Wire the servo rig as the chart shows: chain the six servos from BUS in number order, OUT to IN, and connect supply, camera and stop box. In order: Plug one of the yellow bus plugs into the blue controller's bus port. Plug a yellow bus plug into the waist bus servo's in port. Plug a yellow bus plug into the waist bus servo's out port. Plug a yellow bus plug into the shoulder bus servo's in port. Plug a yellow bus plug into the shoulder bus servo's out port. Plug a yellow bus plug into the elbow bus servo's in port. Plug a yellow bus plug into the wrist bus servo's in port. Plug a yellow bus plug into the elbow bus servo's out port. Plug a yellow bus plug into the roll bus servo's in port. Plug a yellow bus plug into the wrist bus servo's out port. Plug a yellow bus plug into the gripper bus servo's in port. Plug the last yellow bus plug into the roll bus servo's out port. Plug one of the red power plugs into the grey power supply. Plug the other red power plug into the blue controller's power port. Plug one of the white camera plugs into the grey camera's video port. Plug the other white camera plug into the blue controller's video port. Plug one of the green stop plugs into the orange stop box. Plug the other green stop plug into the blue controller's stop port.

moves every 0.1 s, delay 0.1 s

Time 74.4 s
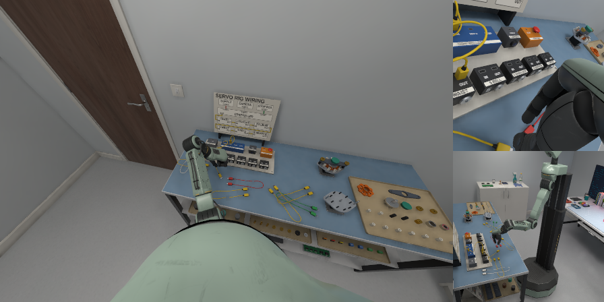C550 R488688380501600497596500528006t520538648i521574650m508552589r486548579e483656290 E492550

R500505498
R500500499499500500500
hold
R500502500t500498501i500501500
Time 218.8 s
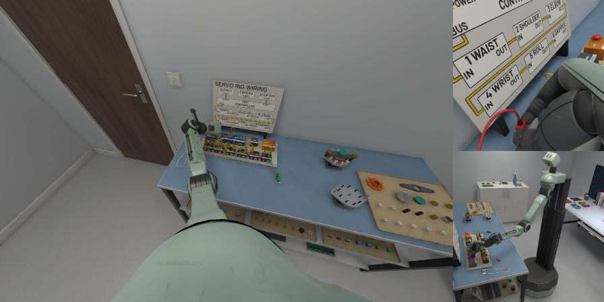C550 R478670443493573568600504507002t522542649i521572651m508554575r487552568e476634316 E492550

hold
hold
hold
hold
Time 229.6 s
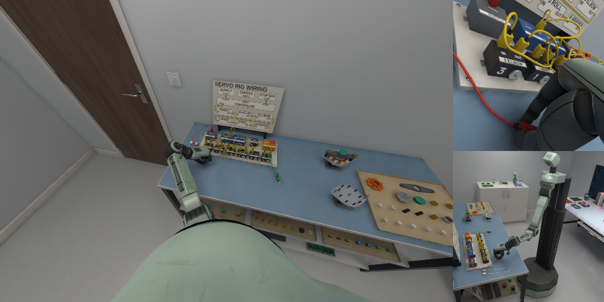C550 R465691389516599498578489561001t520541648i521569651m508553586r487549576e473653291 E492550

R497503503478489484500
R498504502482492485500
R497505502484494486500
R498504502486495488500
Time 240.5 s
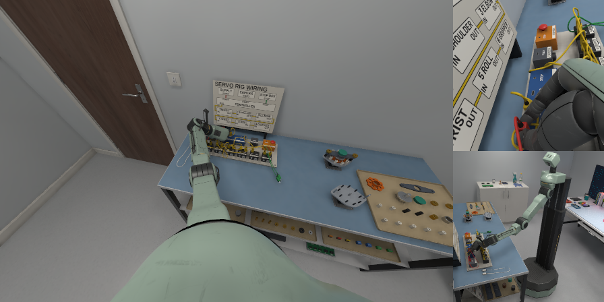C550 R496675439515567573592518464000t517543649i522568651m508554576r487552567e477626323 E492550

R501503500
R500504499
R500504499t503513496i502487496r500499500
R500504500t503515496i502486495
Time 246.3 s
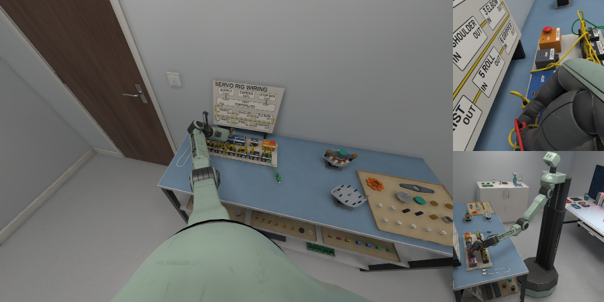C550 R496676439515567573594514468000t517543649i524566651m508554576r487551567e478630321 E492550

R501505500t505523492i503479492
R500504501i503479492
R500503502
R501502501
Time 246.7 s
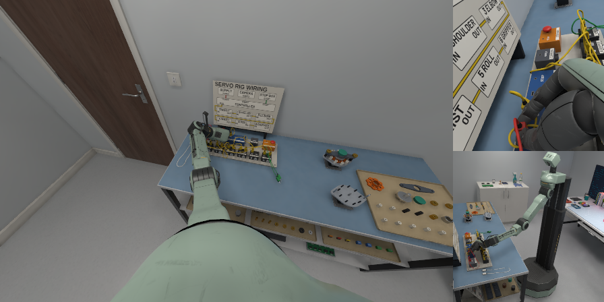C550 R496676439515567573594514468000t517543649i525566651m508554576r487551567e478630321 E492550

hold
R500505499
hold
R500505500
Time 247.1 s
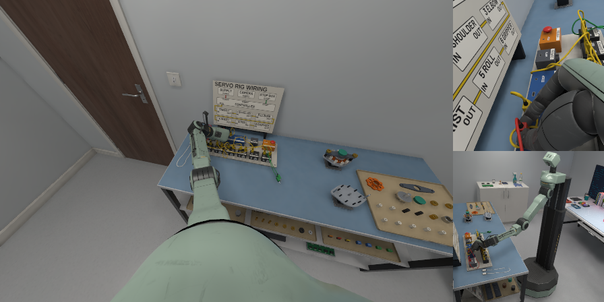C550 R496676439515567573594514468000t516543649i522567651m508554576r487551567e478629321 E492550

R500504501
R501503501
R501504500
hold
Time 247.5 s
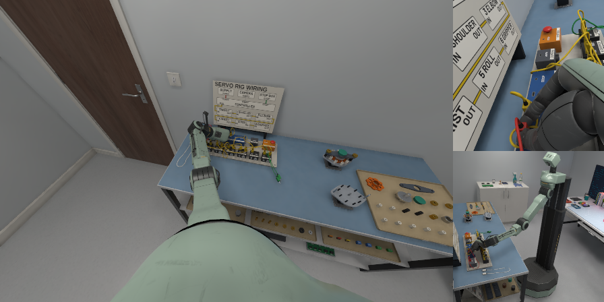C550 R496676439515567573594514468000t516543649i522567651m508554576r487551567e478629321 E492550

hold
R500505500
hold
R501504500
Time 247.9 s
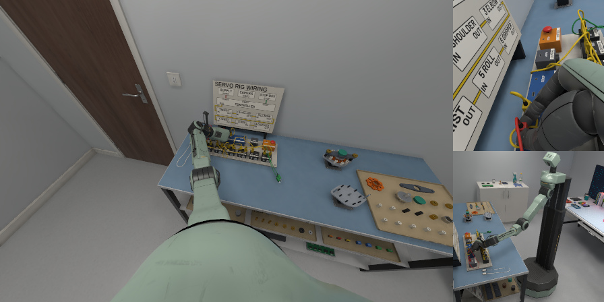C550 R496676439515566573594514468000t516543649i522567651m508554576r487551567e478629321 E492550

R501503499
R500504499
hold
R500505500
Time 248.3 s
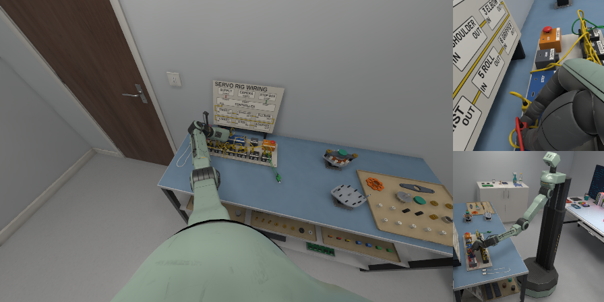C550 R496676439515567573594514468000t517543649i522567651m508554576r487551567e478630321 E492550

hold
R501504500
R500503499
R499503499
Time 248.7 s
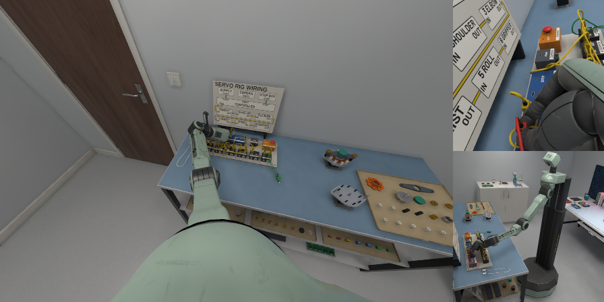C550 R496676439515566573594514468000t517543649i522567651m508554576r487551567e478630321 E492550

hold
R500504500
hold
R500505500
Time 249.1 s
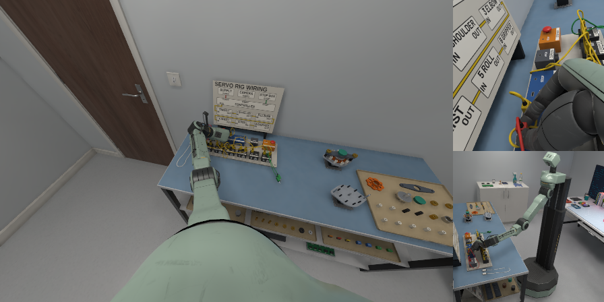C550 R496676439515566573594514468000t517543649i522567651m508554576r487551567e478630321 E492550

R500506500500500500500
hold
R499507500500500500500
R499508500
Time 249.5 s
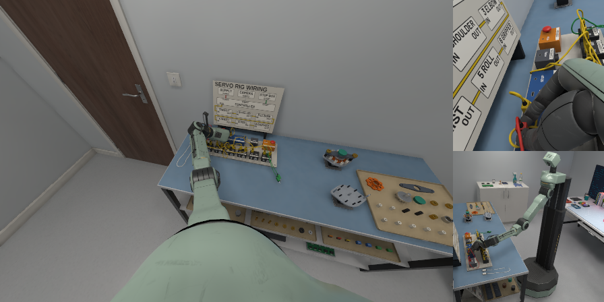C550 R496677439515566574594514468000t517543649i522567651m508554576r487551567e478630321 E492550

R500508500500500500500
R500509500
R500510500500500499500
R500511500
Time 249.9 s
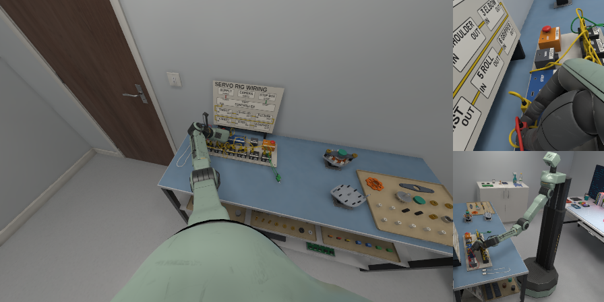C550 R496677439515565575594514468000t517542649i522567651m508554576r487551567e478630321 E492550

hold
R500511500499501500500
R500512500
R500512501499500500500
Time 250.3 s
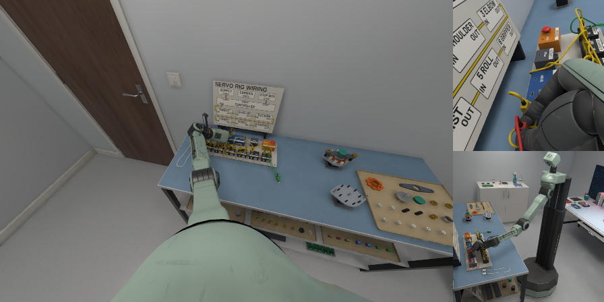C550 R496677439517564575594514468000t518542649i522567651m508554576r487551567e477630321 E492550

hold
R500512500500500500500
hold
R500510500
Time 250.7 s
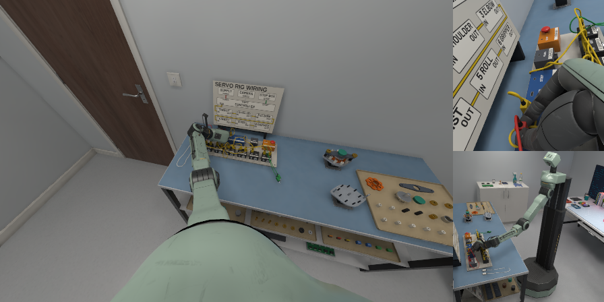C550 R496677439517562576594514468000t518542649i522567651m508554576r487551567e477631321 E492550

R500508500
R500507500
R500506500
hold
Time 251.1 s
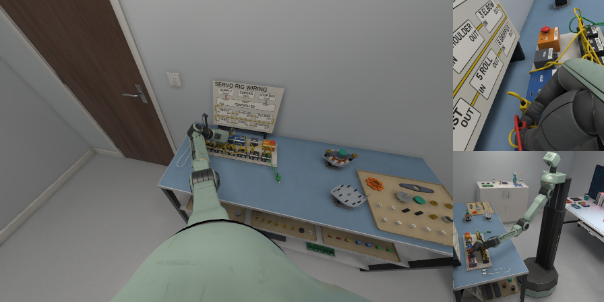C550 R496677438517563576594514468000t518542649i522567651m508554576r487551567e477631320 E492550

R500505500
hold
hold
R500505500
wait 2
R500504500
R500503500
R501503499
R500503499
R499502499
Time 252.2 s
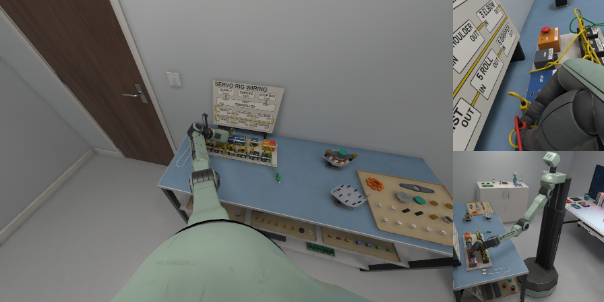C550 R496677438517563576594514468000t518542649i522567651m508554576r487551567e478631319 E492550

R499502500
R499501500
R500500501
R500501501
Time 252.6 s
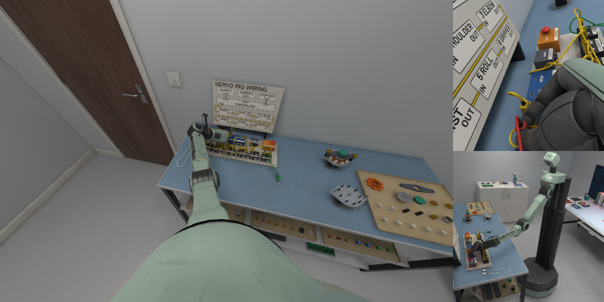C550 R496677438517563576594514468000t518542649i522567651m508554576r487551567e477631319 E492550

R500501500
R501500499
R501501500
R501503501
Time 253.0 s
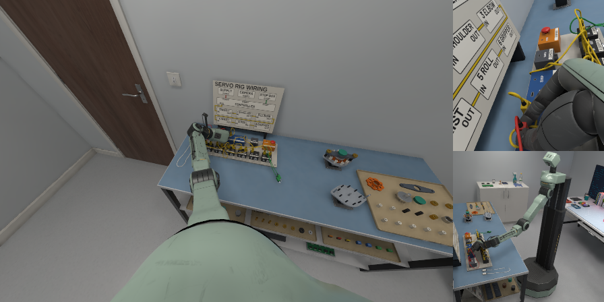C550 R496677438517563576594514468000t517542649i522567651m508554576r487551567e478631319 E492550

hold
R501503500
hold
R502502499
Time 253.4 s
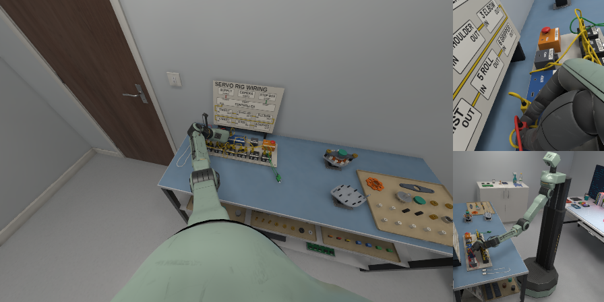C550 R497677439517563576594514468000t518542649i522567651m508554576r487551567e478631320 E492550

hold
R502502498
R501500498
R501501498
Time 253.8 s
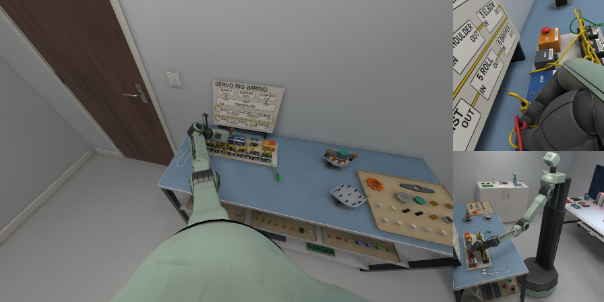C550 R497677438517563576594514468000t518542649i522567651m508554576r487551567e478632319 E492550

R501503499
hold
R501504500
hold
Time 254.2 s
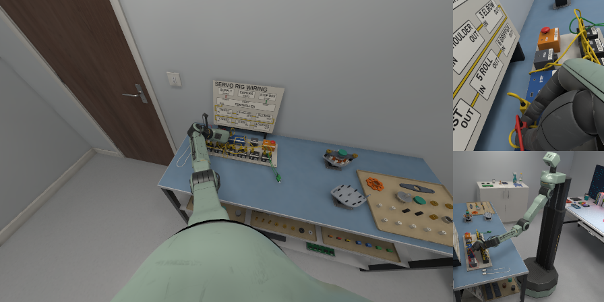C550 R497677438517563576594514468000t518542649i522567651m508554576r487551567e478632319 E492550

R501505500
R500505499
R499504499
R500503499
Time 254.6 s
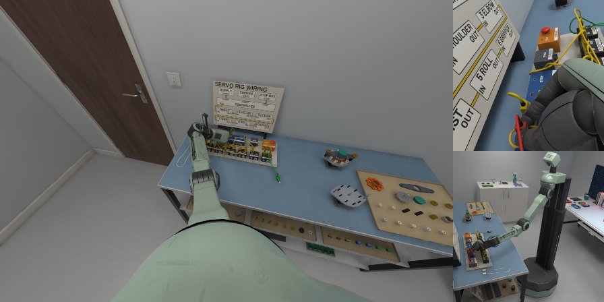C550 R497677438517563576594514468000t518542649i522567651m508554576r487551567e478632319 E492550

R499503499
R498502499
R498502500
R498501500
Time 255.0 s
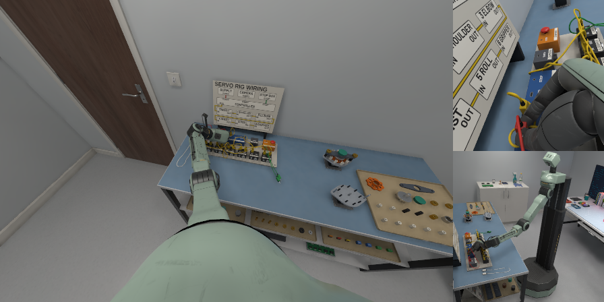C550 R496677438517563576594514468000t518542649i522567651m508554576r487551567e477632319 E492550

R497501501
hold
R498501502
R498500502
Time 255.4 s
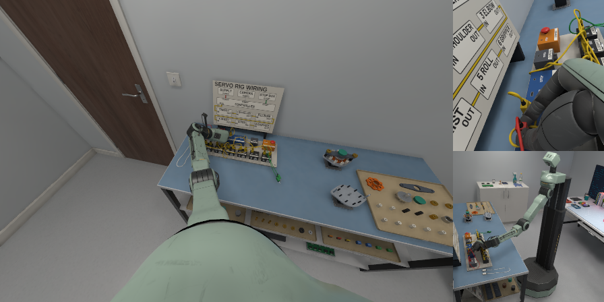C550 R496676438517563576594514468000t517543649i522567651m508554576r487551567e477631320 E492550

R499501502
R499503501
R498503501
R499503501
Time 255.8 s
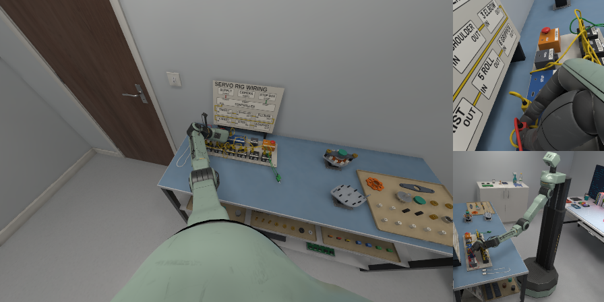C550 R496676439517563576594514468000t517543649i522567651m508554576r487551567e477630320 E492550

hold
R500501502
R501502502
R501501502
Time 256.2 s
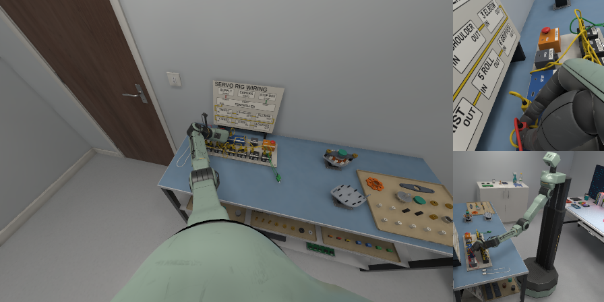C550 R496676439517563576594514468000t517543649i522567651m508554576r487551567e477630320 E492550

R502500500
R502501500
R502500501
R503500500
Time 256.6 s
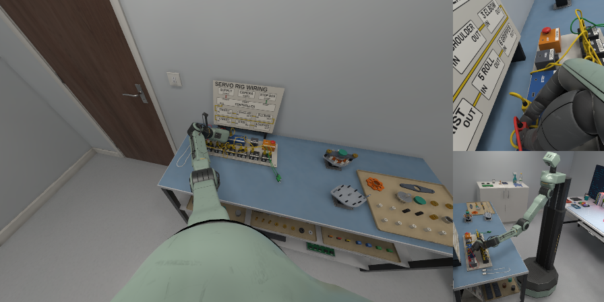C550 R497676439517563576594514468000t517543649i522567651m508554576r487551567e478631320 E492550

R503501499
R502502499
R502503500
hold
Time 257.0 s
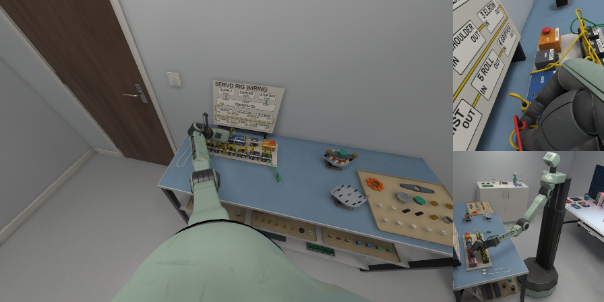C550 R497676438517563576594514468000t517542649i522567651m508554576r487551567e478631319 E492550

R502504500
hold
R503502499
R502502499
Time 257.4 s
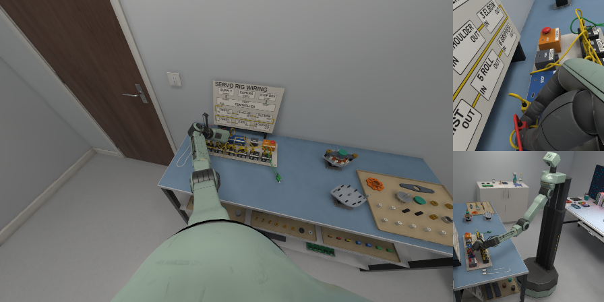C550 R497676439517563576594514468000t518542649i522567651m508554576r487551567e478631320 E492550

R501503500
hold
R501504500
R501505500
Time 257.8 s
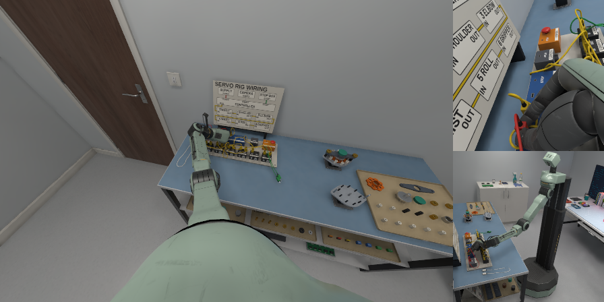C550 R497676438517563576594514468000t518542649i522567651m508554576r487551567e478631320 E492550

R501504500
R501503498
R502503499
hold
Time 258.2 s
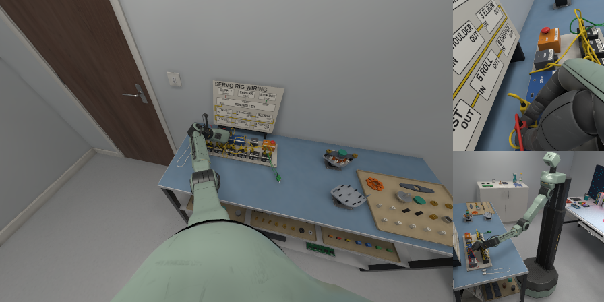C550 R497677438517563576594514468000t518542649i522567651m508554576r487551567e478632319 E492550

R501504500
R501505500
R501505500
hold
R500504498
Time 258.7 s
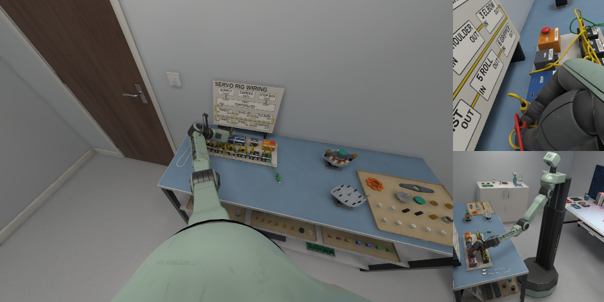C550 R497677438517563576594514468000t519542649i522567651m508554576r487551567e478632320 E492550

hold
R501504499
R501504500
hold
